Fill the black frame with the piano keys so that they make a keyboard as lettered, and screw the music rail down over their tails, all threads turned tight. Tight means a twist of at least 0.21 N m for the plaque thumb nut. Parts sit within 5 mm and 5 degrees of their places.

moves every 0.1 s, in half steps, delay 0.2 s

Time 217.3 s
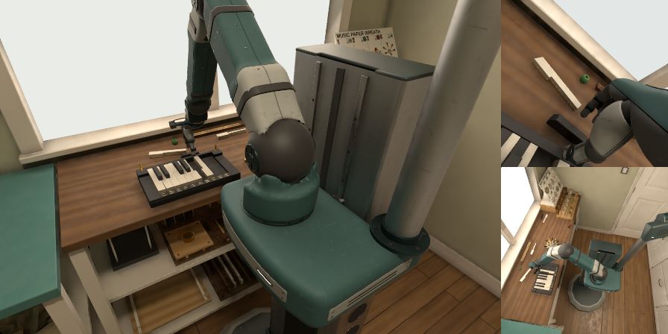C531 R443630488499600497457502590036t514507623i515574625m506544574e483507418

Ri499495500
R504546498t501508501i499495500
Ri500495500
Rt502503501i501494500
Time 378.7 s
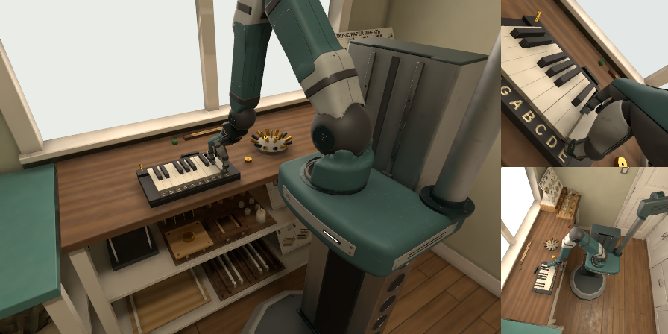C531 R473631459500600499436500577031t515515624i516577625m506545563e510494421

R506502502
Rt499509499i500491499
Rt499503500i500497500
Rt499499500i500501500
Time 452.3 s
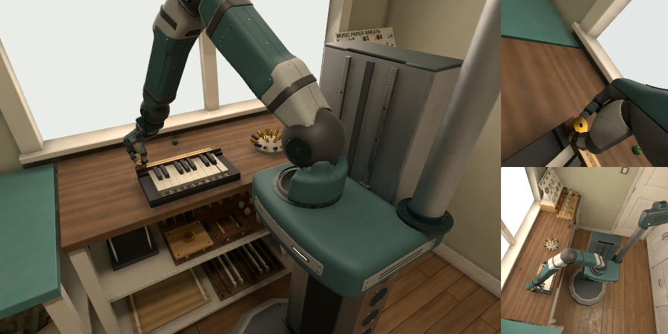C531 R409624453499600503418498557015t515526624i515568625m506545563e479502407

Rm500500506
Rm500500506
Rm500500506
R503500499t500495500i500505500
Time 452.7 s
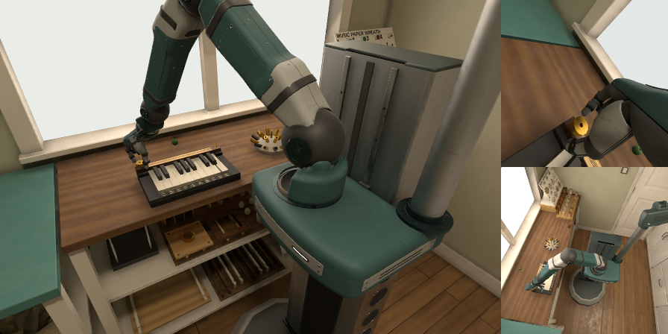C531 R409624453499600503418498557029t515517624i515577625m506544570e479502407

R511502493t500483500i500517500
R518502486498502499500
R521502485496504500500
R521504485496504500500
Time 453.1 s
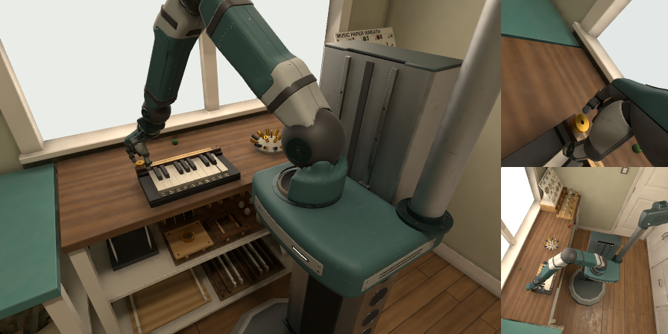C531 R412625451499600502418498557048t515504624i515591626m506544574e480501406

R513502491
hold
hold
R515500507498504499500
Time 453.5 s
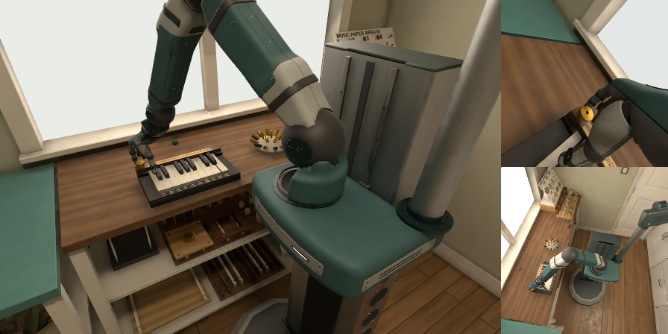C531 R414625449500600501419499559054t515499624i515594625m506544574e481500406

R530500512498506499500
R534500502500504500500
R531500491500502500500
R523500482
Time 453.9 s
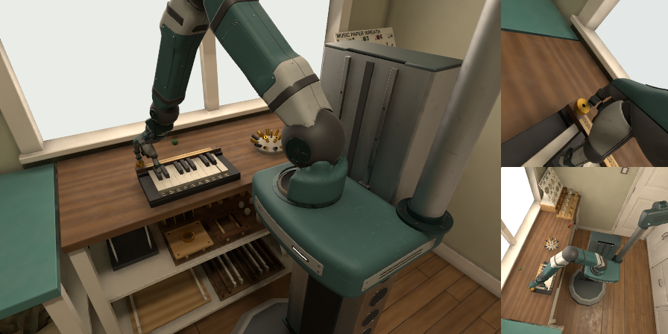C531 R419625450500600500421500561056t515499624i515596625m506544574e483499406

R516500475500498500500i501496501
R505500470500496500500i502495501
R493500470500494500500
R481500474501492498500i504497501
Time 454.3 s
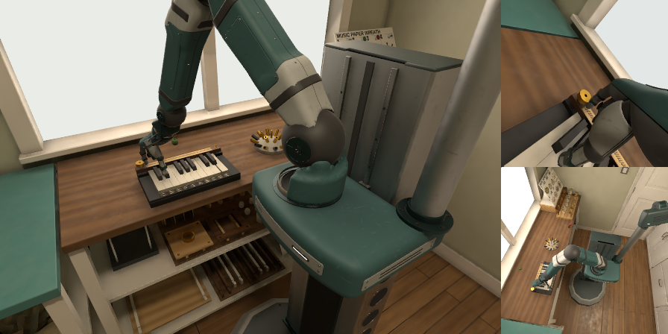C531 R423625446499600500421500561055t515499624i512595625m506544574e484497404

R473502479501492498500
R468502487500494500500i503504500
R468500499500496500500i502506500
R474498512i501508499
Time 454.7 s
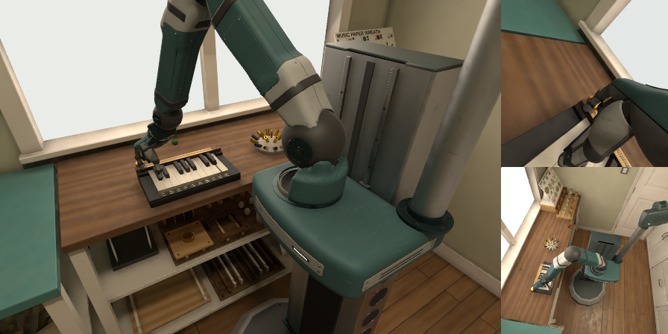C531 R419625442500600500418500557051t515499624i516588626m506544574e482497403

R483500520500502500500
R494500525500504500500i498504499
R504500528500506500500i498504499
R516500527500506500500i498502500
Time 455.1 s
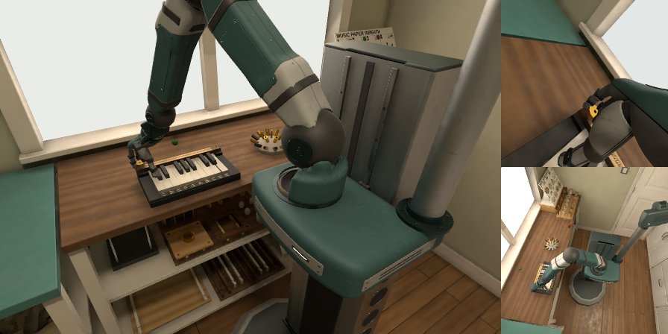C531 R415625445500600500418500557055t515499624i518594626m506544574e481499404

R525500520500506500500i497499500
R530500509500506500500i497496501
R531500500i496493501
R526500488i498491501
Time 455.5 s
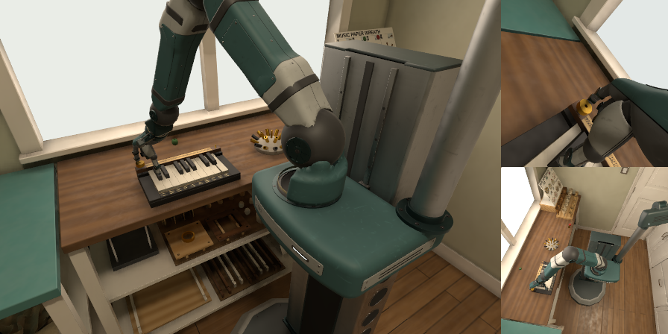C531 R419625449500600500420500561058t515499624i516601624m506544574e483499406

R518500478500498500500i499490501
R508500472500496500500i501491501
R495500471500494500500i503494501
R484500473500494500500i503497501
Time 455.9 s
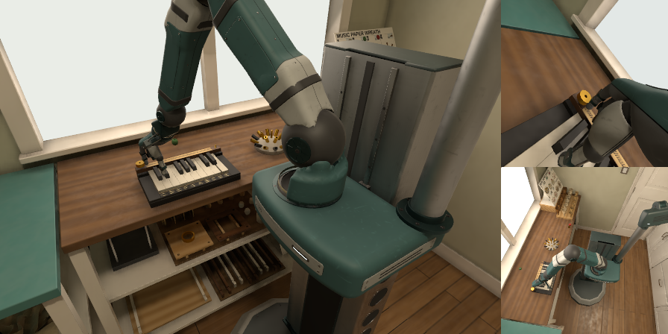C531 R423625446500600500420500561054t515499624i512593625m506544574e484497404

R475502480500492500500i504501501
R471502489i503504501
R471500501i502506500
R475498513i501508499
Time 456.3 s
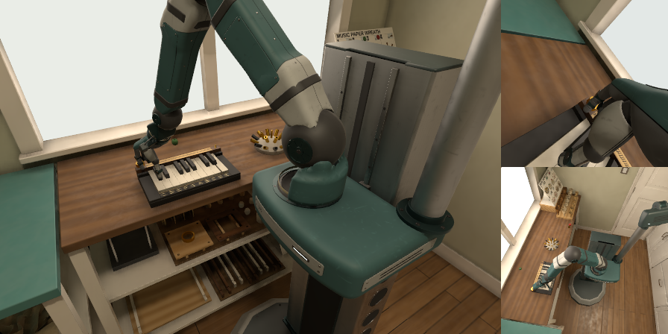C531 R419625442500600500418500557051t515499624i515586626m506544574e482497403

R480500521i500510499
R493500526500504500500i499510498
R505500529500506500500i498509498
R516498527500506500500i498505499
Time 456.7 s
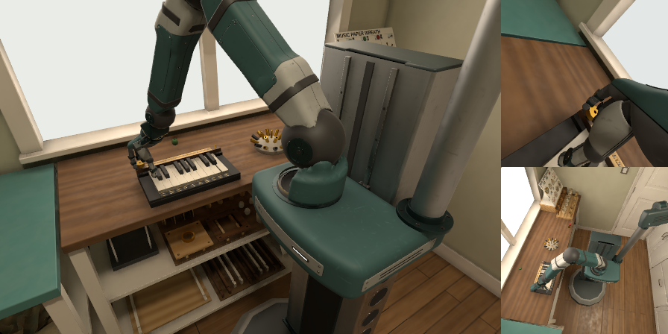C531 R415625446500600500418500558054t515499624i518594626m506544574e481499404

R525498520500506500500
R528500508500504500500i498497500
R527500498500504500500i498495501
R525500487i499493501
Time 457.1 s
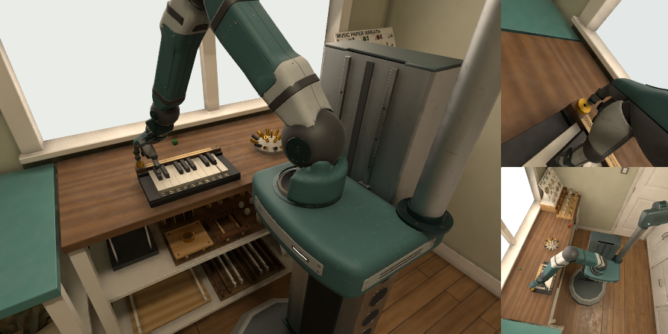C531 R419625450500600500421500561058t515499624i515601624m506544574e483499406

R517500477500498500500i500493501
R505502473500494500500i501493501
R492502471500494500500i502495501
R481500474500492500500i503497501
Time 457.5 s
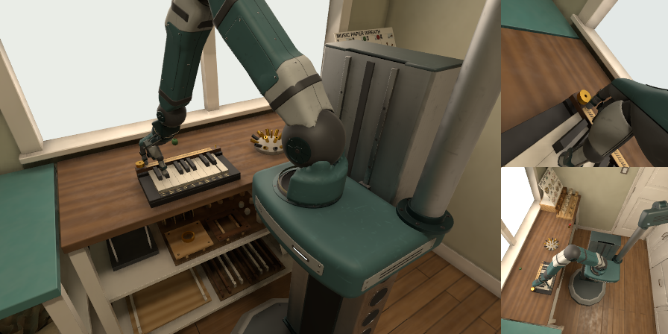C531 R423625446500600500420500561055t515499624i512594625m506544574e484497404

R473500479500492500500i504501501
R469500490
R469500500500496500500i502506500
R474500512500498500500i501508499
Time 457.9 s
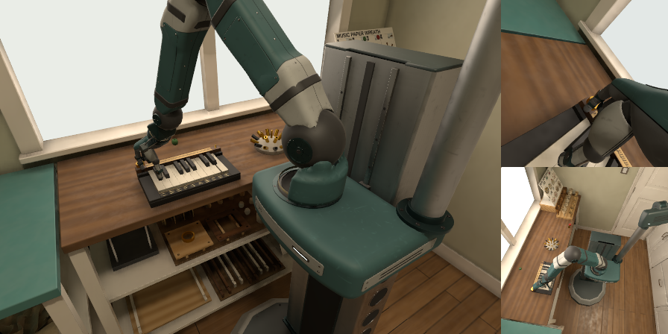C531 R419625442500600500418500557051t515499624i515587627m506544574e482497403

R480500521i500509498
R493500526500504500500i499509498
R502498530500506500500i499508498
R515498528500506500500
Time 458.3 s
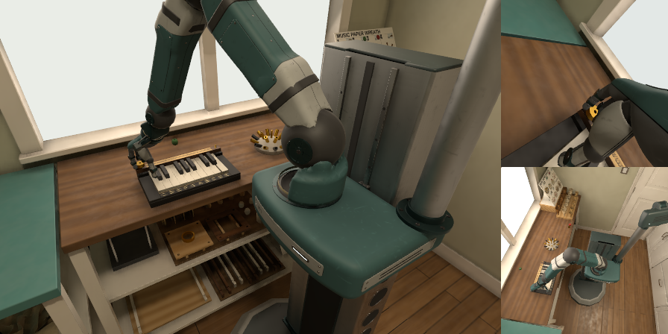C531 R415626445500600500418500557054t515499624i518594625m506544574e481499404

R524500522500506500500
R528500508500506500500i497497500
R529500499i497495501
R524500489i498493502
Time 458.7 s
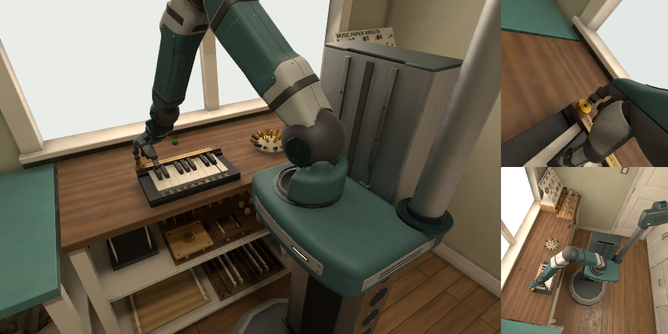C531 R419625449500600500421500561058t515499624i516602623m506544574e483499406

R516500479500498500500i500492502
R505500473500496500500i501493502
R495500471500494500500
R481500474500492500500i504496501
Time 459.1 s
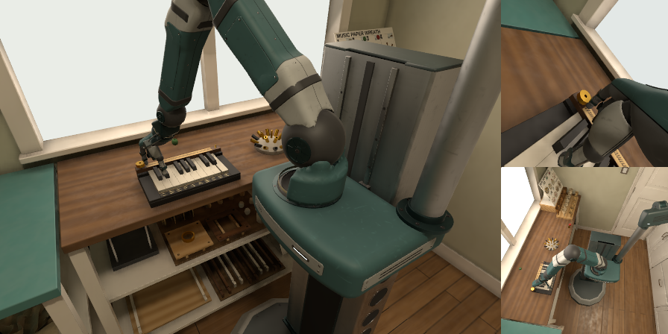C531 R423625446500600500420500561055t515499624i512595625m506544574e484497404

R472500480500492500500
R469500490i503503500
R469500500500496500500i502506500
R474500512500498500500i501508499
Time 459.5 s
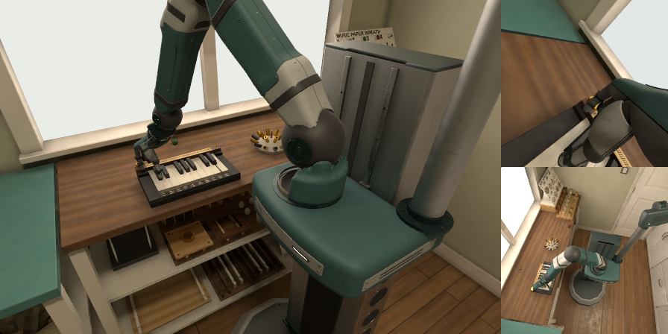C531 R419625442500600500418500557051t515499624i515586626m506544574e482497403

R479500522500502500500i500509499
R485498531500504500500i499509498
R488498537500504500500i499508498
R495498527500504500500i498505498
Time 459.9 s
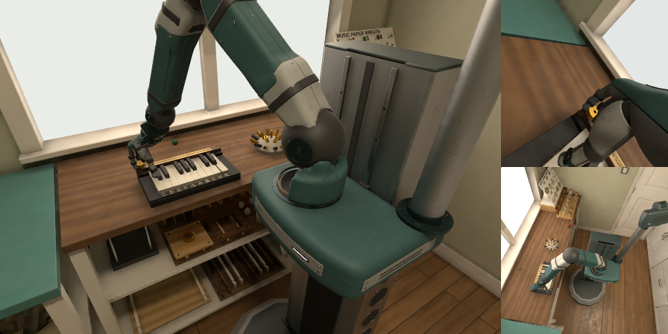C531 R415625446500600500418501557054t515499624i517594626m506544574e481500404

Ri498500500
Ri499497501
hold
R503500502
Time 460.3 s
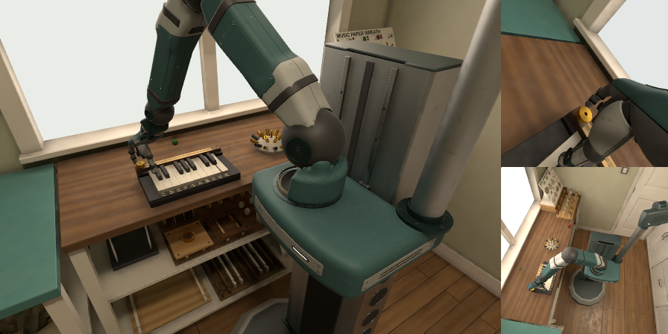C531 R414625449500600500419501559056t515499624i515597625m506544574e481500406

R516502505502502501500i500499500
R531502508502506501500
R534500502
R531500491
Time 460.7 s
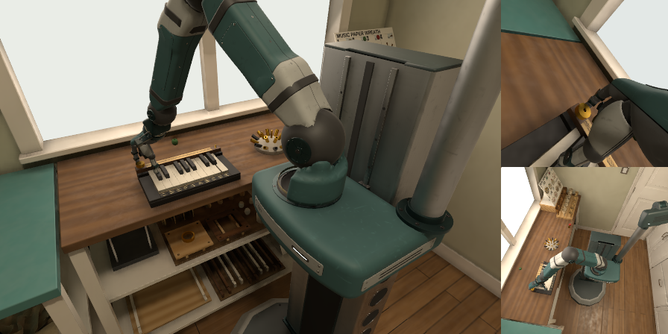C531 R417625450500600500420500560055t515499624i515595625m506544574e482500406

R523500482500500500500i500498500
R515500476
R504500472500496500500i501496501
R493500470500494500500i502496501
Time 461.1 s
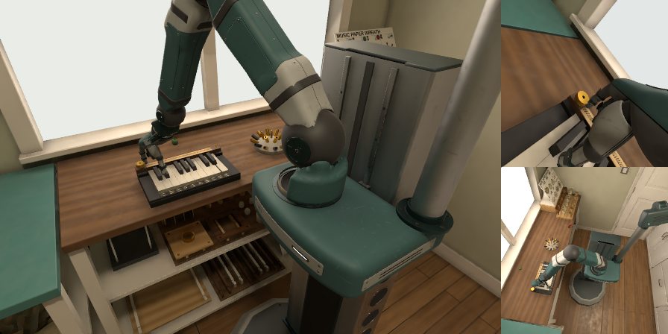C531 R423625448499600500421499561056t515499624i513596624m506544574e484497405

R482500472500492500500
R472502477501492498500i504500501
R467502489500494500500i503504500
R468500499500496500500i503505500
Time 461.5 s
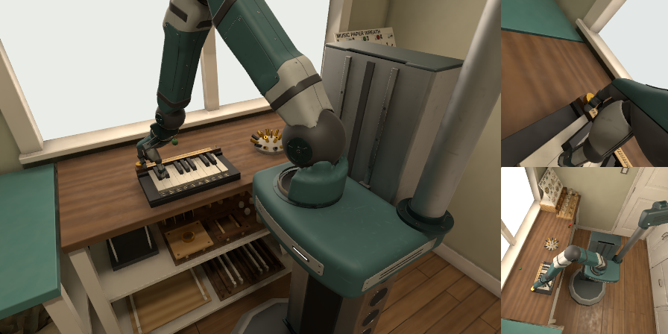C531 R421625443500600500418499558052t515499624i515589626m506544574e483497403

R474498512i501508499
R479498522500502500500i500508499
R486500529500504500500i499506499
R489498536500504500500
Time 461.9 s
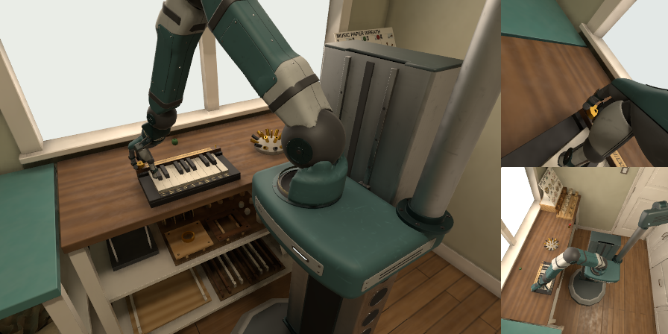C531 R415626444500600500418500557054t515499624i518593626m506544574e481499404

R496498526500504500500i498502499
Ri498498500
hold
hold
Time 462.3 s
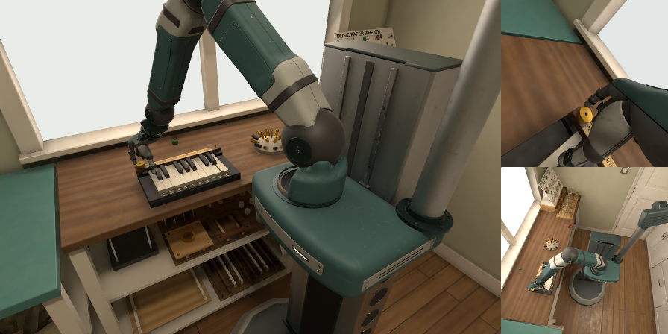C531 R414625449500600500419500559056t515499624i516597625m506544574e480500406

R516500508500502500500
R531500510500506500500i500499500
R536500503
R531502491
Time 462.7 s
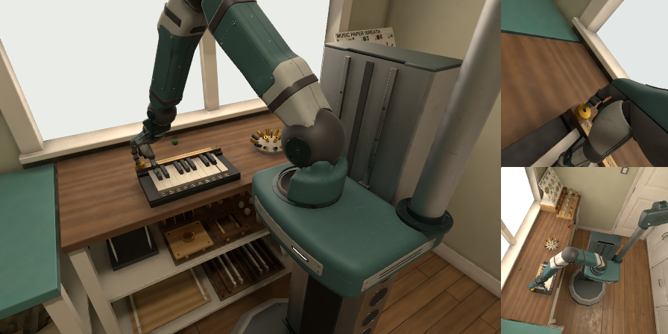C531 R417625450500600500420500561055t515499624i515595625m506544574e482500406

R523500482
R516500475
R505500470500496500500i501496501
R493500470500494500500i502496501
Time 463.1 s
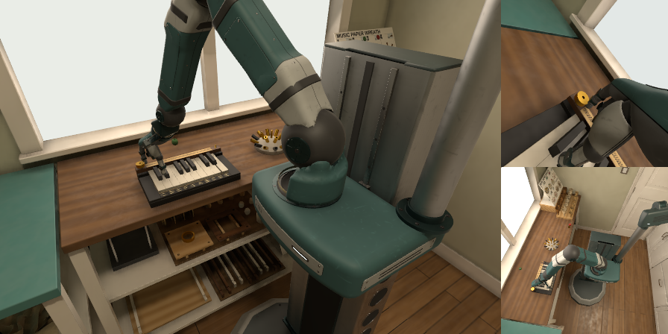C531 R423625448499600500421500561056t515499624i513597625m506544574e484497405

R481500474501492498500i504497501
R472502477501492498500i505501501
R468502487500494500500i504504500
R469500500i502506499
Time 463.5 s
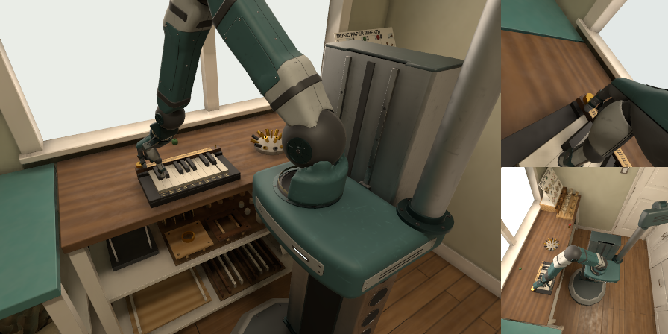C531 R421625443500600500418500558052t515499624i515588626m506544574e483497403

R474498512i501508499
R479498522i499508499
R485498531500504500500i499508499
R489496536500506500500i499507499
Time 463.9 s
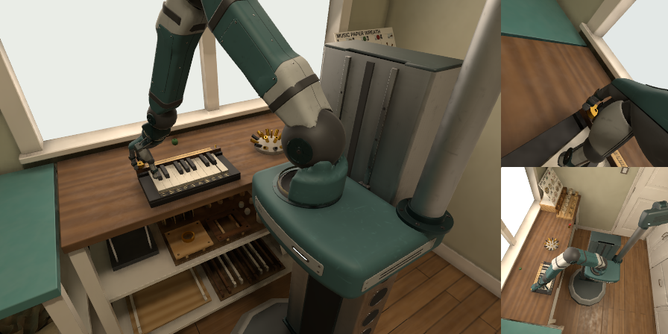C531 R416626444500600500418500557053t515499624i518592626m506544574e481499404

R496498526i498503499
Ri498498500
R499500502
Ri499497500
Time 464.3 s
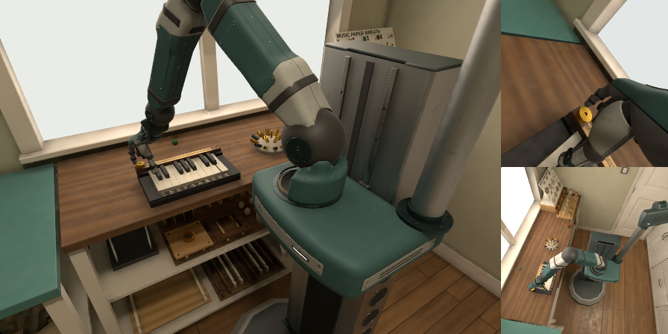C531 R414625449500600500419500559056t515499624i516598625m506544574e481500406

R503498502
R510498506500502500500i500499500
R514492511500504500500
R511476509
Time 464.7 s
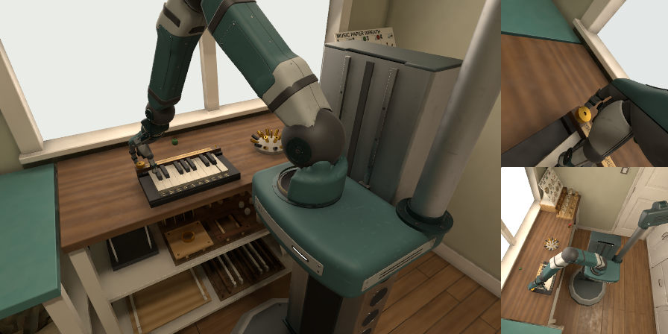C531 R415625450500600500419500559055t515499624i515595625m506544574e481500406

R513462506500502500500
R542466508500508500500
R575478512500512500500t500507500i500493500
R595490515500516500500t500513500i500487500
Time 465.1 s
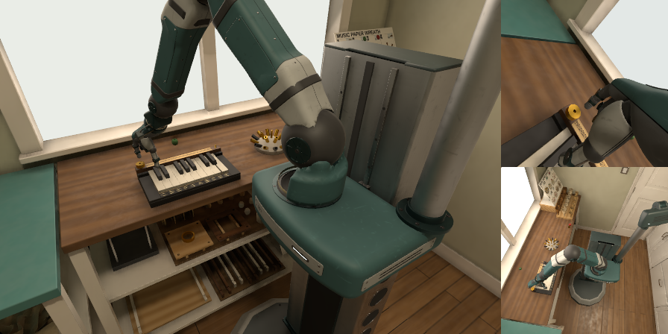C531 R420619452500600500422500562055t515499624i515594625m506544574e486495404

R602498514500518500500t500513500i500487500
R604500516498518499500t500512500i500488500
R604500516499518497500t500503500i500497500
R605500517501520498500t501506500i501493500m500500498
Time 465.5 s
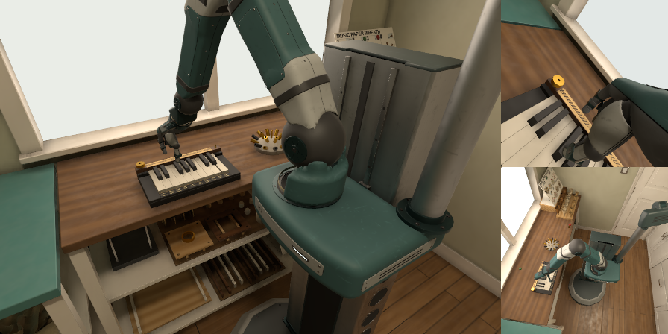C531 R441617454499600500430499572034t515513624i515580625m506544574e496490404

R605500517500522500500t500502500i500498500m500500501
R606502519498524499500t500498500i499500500m500500501
R606502519499524497500t500503500i500496500m500500501
R607500518501526498500t500499500i499500500
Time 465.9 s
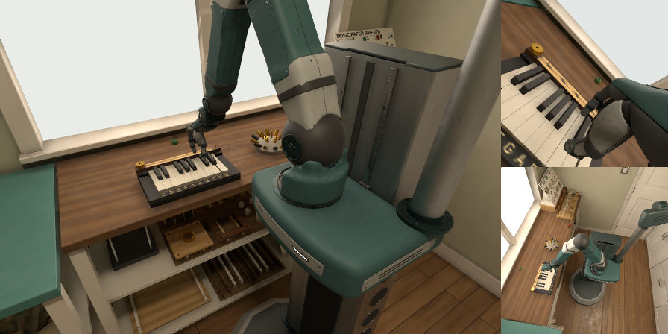C531 R463618457499600500443500582029t515516624i515576625m506544574e506486404

R607500518501526498500t500505500i500496500m500500499
R606500519501526498500t500501500i500502500m499500500
R601500519501526498500
R586500514498524499500
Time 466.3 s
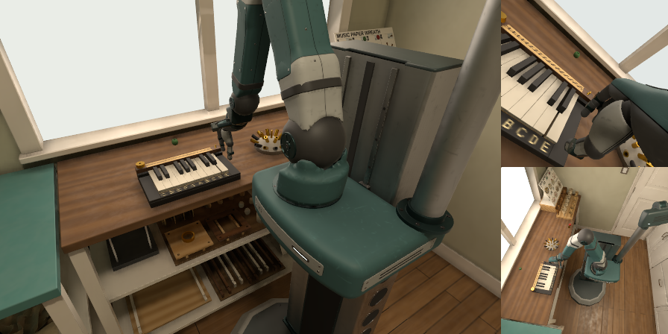C531 R485618461499600500460499592026t515518624i515574625m506544574e514484404

R566500511498518499500
R540500508501510498500m501500500
hold
hold
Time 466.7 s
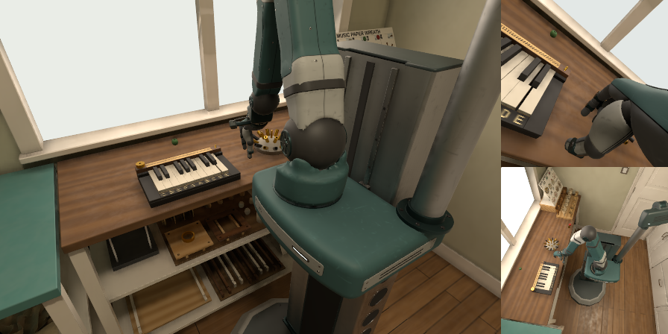C531 R498617463499600500473500596027t515518624i515576625m506544574e519483405

hold
hold
hold
B498500500
B492500500
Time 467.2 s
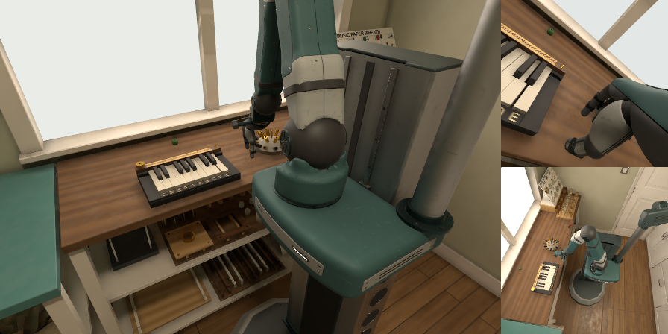C531 R499618463500600500473500596027t515518624i515576625m507544574e520483405

B484500500
B475500500
B466500500
B459500500
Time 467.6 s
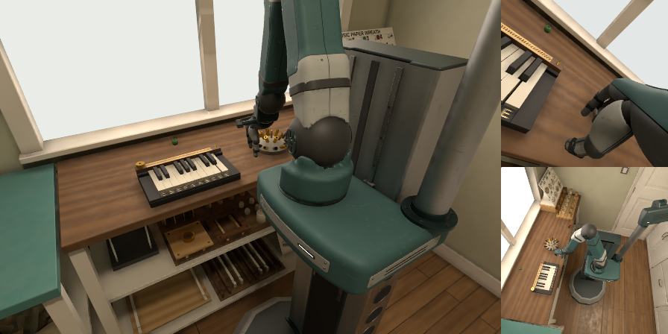C531 R505618466500600500473500596027t515518624i515576625m507544574e525483408

B452500500
B446500500
B441500500
B437500500
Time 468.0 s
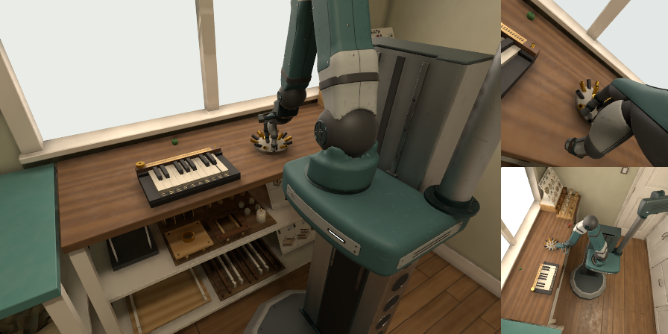C531 R522618477500600500473500596027t515518624i515576625m507544574e543483418

B433500500
B431500500
B430500500
B431500500
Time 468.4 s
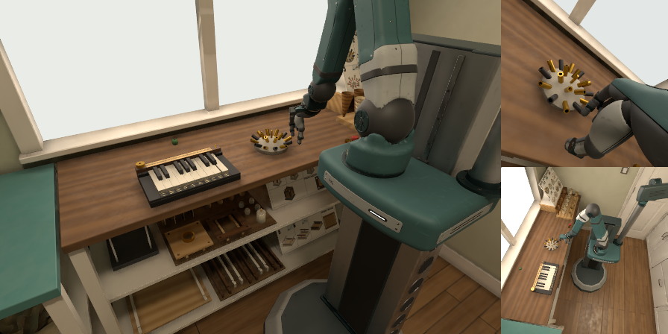C531 R547618491500600500473500596027t515518624i515576625m507544574e568483433

B432500500
R500500500 B434500500
B437500500
B442500500
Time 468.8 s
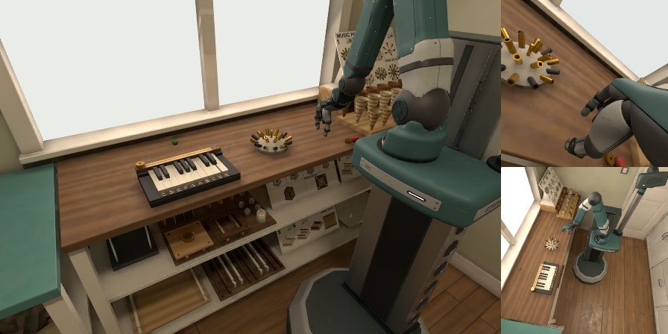C531 R573618507500600500473500596027t515518624i515576625m507544574e593483449

B448500500
B455500501
B461500501
B469500500
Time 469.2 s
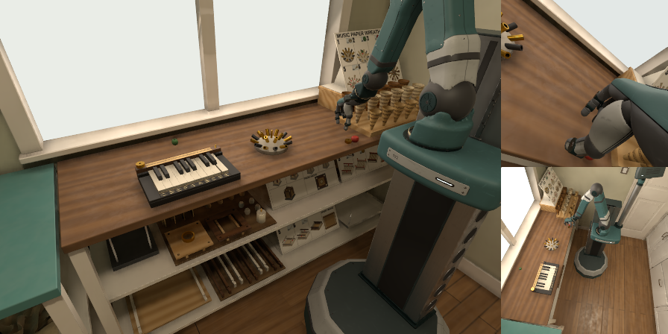C531 R593618519500600500473500596027t515518624i515576625m507544574e613483460

B477500500
B486500500
hold
hold
